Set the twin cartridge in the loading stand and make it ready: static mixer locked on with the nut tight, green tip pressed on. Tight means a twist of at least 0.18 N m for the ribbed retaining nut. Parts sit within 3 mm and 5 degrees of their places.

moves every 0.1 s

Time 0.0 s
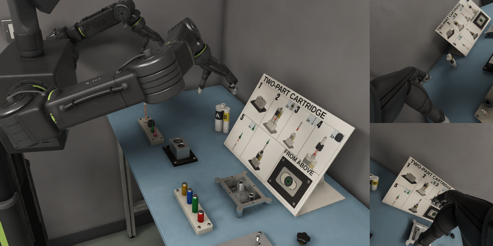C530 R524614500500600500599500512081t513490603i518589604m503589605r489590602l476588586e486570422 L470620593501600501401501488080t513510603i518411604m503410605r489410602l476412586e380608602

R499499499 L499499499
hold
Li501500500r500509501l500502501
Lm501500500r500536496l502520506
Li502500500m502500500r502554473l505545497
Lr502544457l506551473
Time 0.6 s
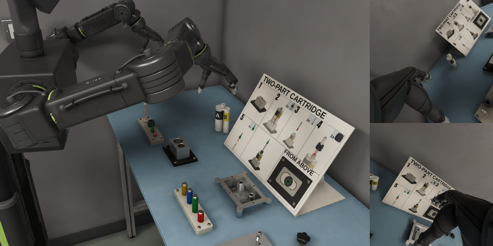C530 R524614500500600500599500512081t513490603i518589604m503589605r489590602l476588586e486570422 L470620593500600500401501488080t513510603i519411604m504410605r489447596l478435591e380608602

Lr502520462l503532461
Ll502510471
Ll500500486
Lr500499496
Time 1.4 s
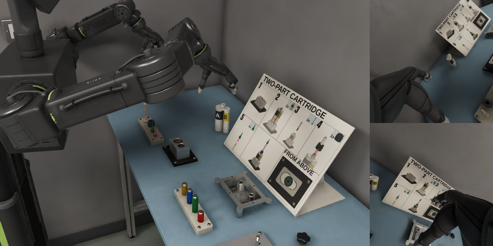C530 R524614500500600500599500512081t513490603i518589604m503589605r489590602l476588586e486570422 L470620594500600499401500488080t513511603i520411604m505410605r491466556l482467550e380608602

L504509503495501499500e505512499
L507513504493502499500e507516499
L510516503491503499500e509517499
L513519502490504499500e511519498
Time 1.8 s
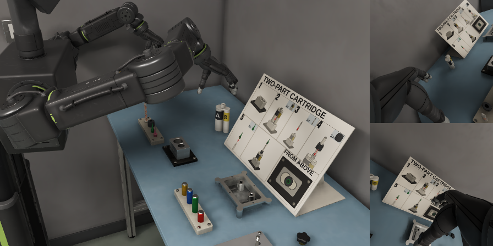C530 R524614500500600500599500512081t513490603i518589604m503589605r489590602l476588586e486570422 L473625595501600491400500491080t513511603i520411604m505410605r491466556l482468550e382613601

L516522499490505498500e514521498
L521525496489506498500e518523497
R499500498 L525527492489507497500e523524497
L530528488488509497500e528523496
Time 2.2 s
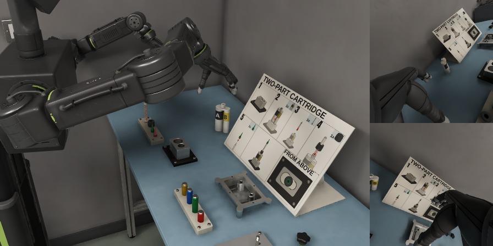C530 R524614500500600500599500512081t513490603i518589604m503589605r489590602l476588586e486570422 L480633594502597478400501498080t513511603i520411604m505410605r491466556l482468550e388621601

L535529482489510497500e533523495
L539527476490512497500e538520495
L543525471492513496500
L545521467494514496500
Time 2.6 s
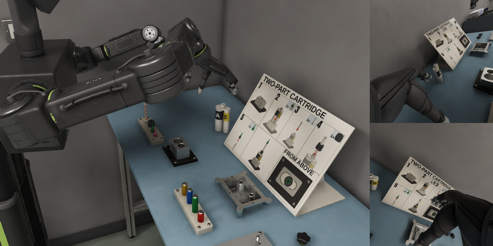C530 R524614500500600500599500512081t513490603i518589604m503589605r489590602l476588586e486570422 L494643587500594465401504512080t513511603i520411604m505410605r491466556l482468550e401628599

L546517465496515496500e548507493
L546513463499516496500e550500493
L545510464502515495500e549493493
L543506466505514495500e548487493
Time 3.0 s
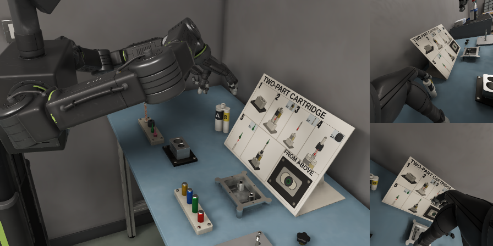C530 R524614500500600500599500512081t513490603i518589604m503589605r489590602l476588586e486570422 L510649574496593463405508531080t513511603i520411604m505410605r491466556l482468550e419628597

L540502471507513495500e545481493
L537498477509513496500e543477493
L533495483511511496500e539473492
L530492489513509495500e534472493
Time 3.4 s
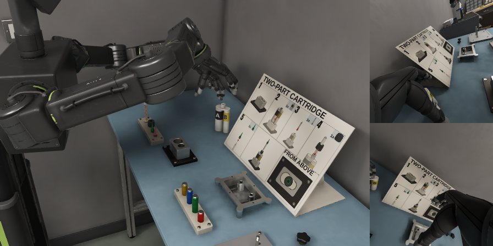C530 R524614500500600500599500512081t513490603i518589604m503589605r489590602l476588586e486570422 L524650566495596473412508546080t513511603i520411604m505410605r491466556l482468550e434621594

L527489495513507495500e529470493
L523488501513506496500e525472494
L519487505513505496500e520473494
L515487507512504496500e516476494
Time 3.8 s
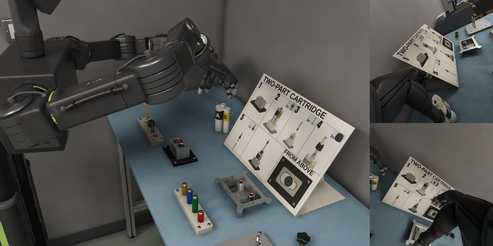C530 R524614500500600500599500512081t513490603i518589604m503589605r489590602l476588586e486570422 L533647566497599488416504555080t513511603i520411604m505410605r491466556l482468550e443611592

L512487507510502497500
L509489507508501498500e510484496
L506492505506501498500
hold
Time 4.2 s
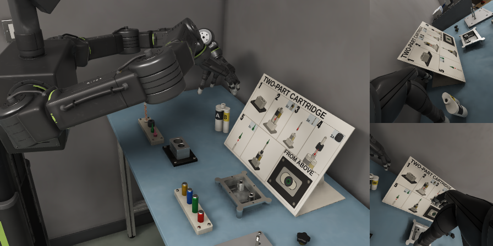C530 R524614500500600500599500512081t513490603i518589604m503589605r489590602l476588586e486570422 L537643569500600499418501557080t513511603i520411604m505410605r491466556l482468550e446605591

hold
hold
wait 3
L498498498
L498498497
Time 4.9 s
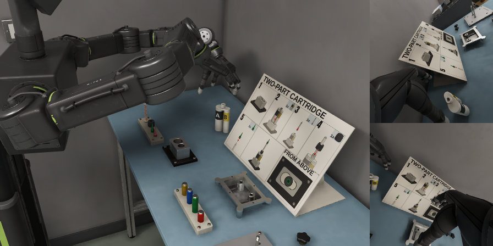C530 R524614500500600500599500512081t513490603i518589604m503589605r489590602l476588586e486570422 L538643570501600500418501557080t513511603i520411604m505410605r491466556l482468550e446604591

hold
hold
hold
L499504498
L499510498
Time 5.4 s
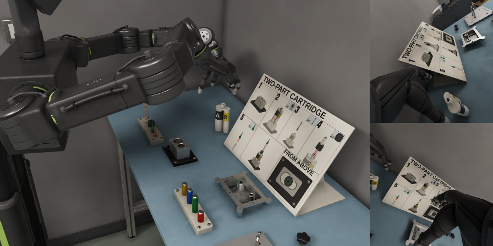C530 R524614500500600500599500512081t513490603i518589604m503589605r489590602l476588586e486570422 L538643569501600500418501557080t513511603i520411604m505410605r491466556l482468550e446604591

L499516497
L499520497500499500500
L499522497
L499524498e502507497
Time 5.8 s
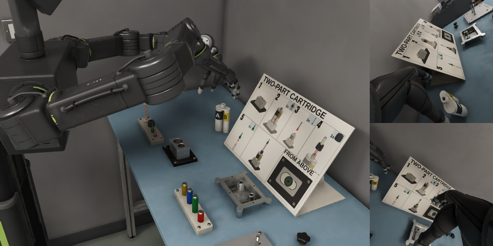C530 R524614500500600500599500512081t513490603i518589604m503589605r489590602l476588586e486570422 L538650569501600500418501557080t513511603i520411604m505410605r491466556l482468550e446607591

L499525498
L499526498t500498501i500502501m500502500
L498526498t500495501i500504501
L498524499t500498501i500504501m500502500
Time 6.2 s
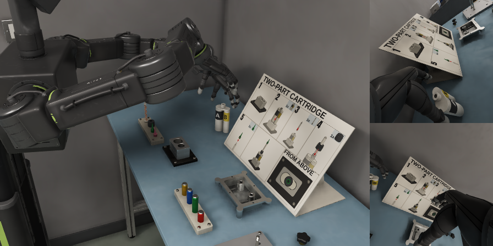C530 R524614500500600500599500512081t513490603i518589604m503589605r489590602l476588586e486570422 L538659568501600500418501557080t513508604i520413605m505412605r491466556l482468550e446610590

L499520499t500496501i500502500
L498516499t500490502i500503501m500505501r500500499l501500499
L499509499t500499500i500501500m500503500r501500500l501500500
Lr501500500
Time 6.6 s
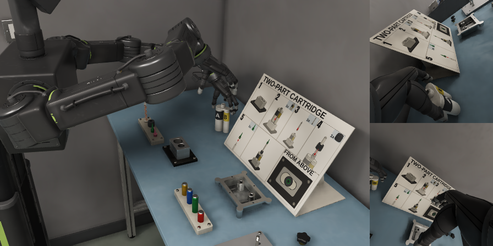C530 R524614500500600500599500512081t513490603i518589604m503589605r489590602l476588586e486570422 L538665568501600500418501557073t513501605i520417606m505416606r492466555l482468550e446613589

Li500499499r500500501
Lt500499500i500501500m500502500r499500500
Lt500495500i500505500m500505500
hold
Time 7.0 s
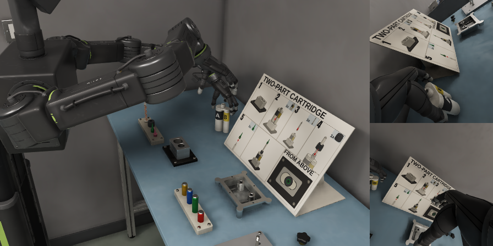C530 R524614500500600500599500512081t513490603i518589604m503589605r489590602l476588586e486570422 L538666568501600500418501557070t513502605i520420606m505419605r491466556l482468550e446613589

Lt500496500i500504500m500505500
Lt500496500i500504500m500505500
Lt500495500i500504500m500505500
Li500504500m500505500
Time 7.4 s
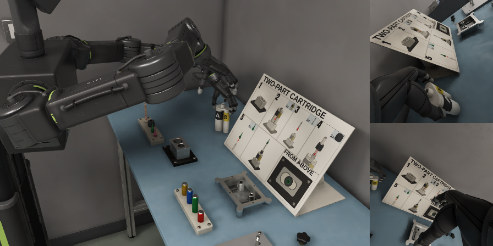C530 R524614500500600500599500512081t513490603i518589604m503589605r489590602l476588586e486570422 L538666568501600500418501557059t513497605i520425605m505425605r491466556l482468550e446613589

Lt500496500i500504500m500505500
Lt500501500i500504500m500505500
Li500504500m500501500
Li500505500
Li500505500m500499500
Li501500500m500501500
Lt500492500i500502499m500504499r500500499l500500499
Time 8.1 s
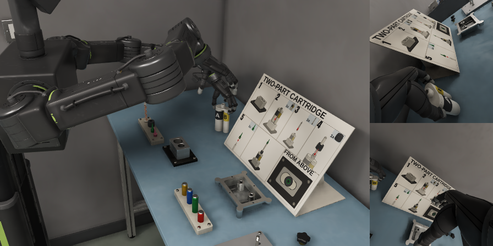C530 R524614500500600500599500512081t513490603i518589604m503589605r489590602l476588586e486570422 L538666568501600500418501557056t513498605i520431606m505427605r491466556l482468550e446613589

Lt500485500i499506500m500507499r500500497l500500498
Lt501480499i499509499m500509498
Lt501482499l501500498
Lt501481498i499510499m500511498r500500498l501499498
L499498498r500500498
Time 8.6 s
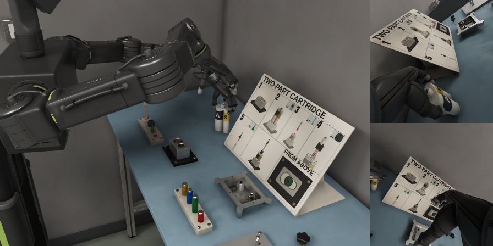C530 R524614500500600500599500512081t513490603i518589604m503589605r489590602l476588586e486570422 L538666568501600500417501556051t513495605i520432605m505429605r492466552l483467547e446613589

L498491498r500500498l500500498
L498483499i499509499m500510499r500500498l500500498
L497477499
L495475498t500481498r500499498l500499498
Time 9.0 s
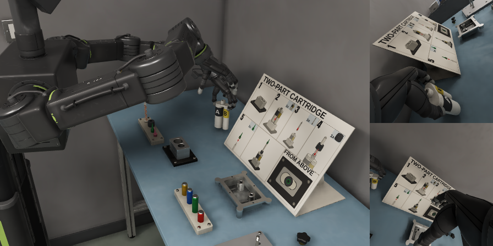C530 R524614500500600500599500512081t513490603i518589604m503589605r489590602l476588586e486570422 L537661568501600500417501557051t513495605i520432605m505429605r492467550l482467545e445612590

L491475494500502500500
L487477489500504500500
L481478483500507500500r500499498l500499499
L476479477500510500500
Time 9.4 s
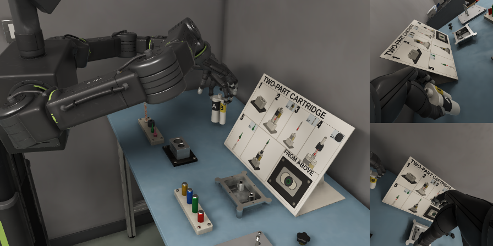C530 R524614500500600500599500512081t513490603i518589604m503589605r489590602l476588586e486570422 L532653565501600500421501561051t513494604i520433605m504429606r492465548l482465543e442609593

L472481472500512500500e489491508
L470485470500513501500
L470489470500513501500
L471492470499513501500
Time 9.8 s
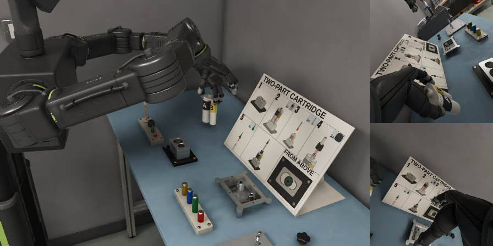C530 R524614500500600500599500512081t513490603i518589604m503589605r489590602l476588586e486569422 L522648555501600500431501572051t513494604i521433605m504429606r492465547l482465543e438606596

L472493469499513500500
L472494468499513500500
L472495468500513501500
L472496469500513501500
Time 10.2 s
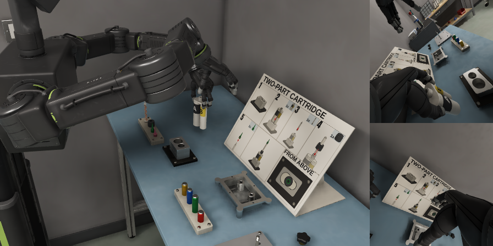C530 R524614500500600500599500512081t513490603i518589604m503589605r489590602l476588586e486569422 L513647544501600500443501582050t513494604i521433605m504429606r492465547l482465543e435606597

L472496470500512501500
L473497471500511500500
L474498473500510500500
L476501474499509500500
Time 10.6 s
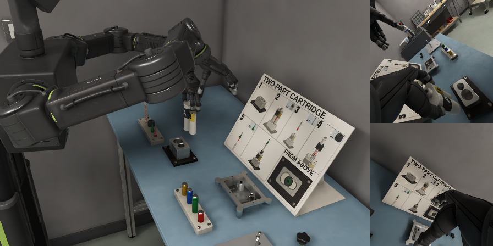C530 R524614500500600500599500512081t513490603i518589604m503589605r489590602l476588586e486569422 L504646535502600500454501589050t513494604i521433605m504429606r492465547l482465543e434606598

L478504477499508501500e501500500
L480507479500507501500
L482507482500506500500
L485507485500505500500
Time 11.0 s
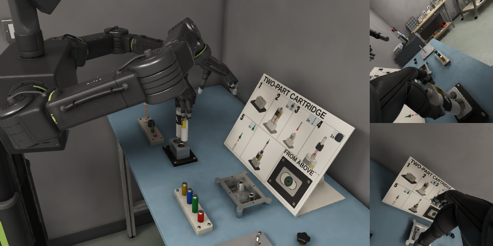C530 R524614500500600500599500512081t513490603i518589604m503589605r489590602l476588586e486570422 L497649528501600500462501593050t513494604i521433605m504429606r492465547l482465543e434607598

L490505490
hold
hold
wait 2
L498499499
